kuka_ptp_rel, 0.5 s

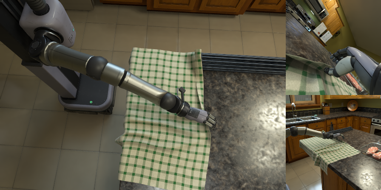R joints 111 20 -1 40 21 10 -25, 777 -400 952, 62 -23 -75, 69 -30 66, 31, tips 13 18 104, 18 61 105, 4 62 105, -11 62 102. Torso joints 660. Camera 519 -581 1767, -2 32 -95, 100 7 0

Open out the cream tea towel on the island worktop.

PTP_REL {A1 2.93, A2 -6.32, A3 -6.59, A4 4.44, A5 6.52, A6 -4.45, A7 1.13}
GRIP(31.9)
